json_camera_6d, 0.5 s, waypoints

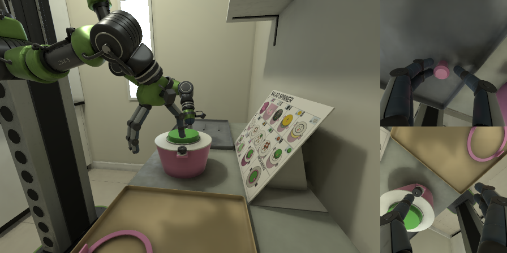R -76 31 436, 2 95 30, -80 19 -57, 117, tips 0 -68 145, 12 67 146, -12 67 146. L -7 61 862, 0 93 36, 19 36 -91, 38, tips 0 28 146, 12 -27 147, -12 -27 147. Base. Camera 336, -1 -96 -29
{"right": {"position": [-0.076, 0.031, 0.436], "rotation": [0.603, 0.228, -0.765, -0.798, 0.193, -0.572], "gripper": 0.117, "thumb": [0.000, -0.068, 0.145], "index": [0.012, 0.067, 0.146], "middle": [-0.012, 0.067, 0.146]}, "left": {"position": [-0.007, 0.061, 0.862], "rotation": [0.982, -0.066, 0.178, 0.189, 0.356, -0.915], "gripper": 0.038, "thumb": [0.000, 0.028, 0.146], "index": [0.012, -0.027, 0.147], "middle": [-0.012, -0.027, 0.147]}, "base": [0.000, 0.000, 0.000]}

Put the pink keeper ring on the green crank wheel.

{"right": {"position": [-0.114, 0.125, 0.334], "rotation": [0.496, 0.250, -0.832, -0.869, 0.154, -0.471], "gripper": 0.117, "thumb": [0.000, -0.068, 0.145], "index": [0.012, 0.066, 0.147], "middle": [-0.012, 0.066, 0.146]}, "left": {"position": [-0.007, 0.061, 0.861], "rotation": [0.982, -0.066, 0.178, 0.189, 0.357, -0.915], "gripper": 0.038, "thumb": [0.000, 0.028, 0.146], "index": [0.012, -0.026, 0.147], "middle": [-0.012, -0.027, 0.147]}, "base": [0.000, 0.000, 0.000]}
